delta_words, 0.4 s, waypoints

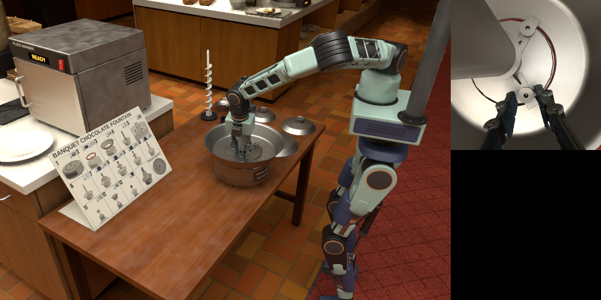R 73 780 1186, 8 98 21, 94 0 -33, 31. Base. Camera 923, 1 54 84, 100 -1 0

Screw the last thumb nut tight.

R right 2 ccw 31 B500500500
